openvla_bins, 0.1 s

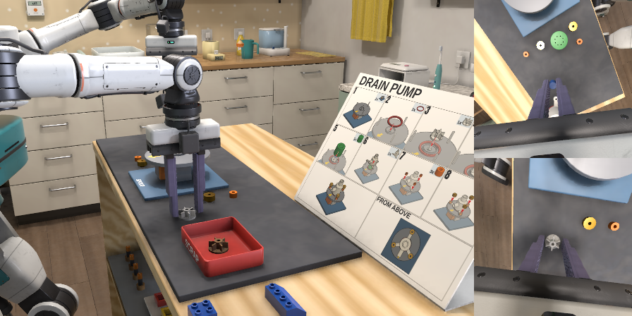R -98 95 925, 1 95 32, 92 -13 37, 38. L -168 -157 1281, 0 95 32, -100 2 -4, 14. Camera 416, 0 -95 -32

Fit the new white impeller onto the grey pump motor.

128 128 128 128 128 128 72 128 128 128 128 128 128 0
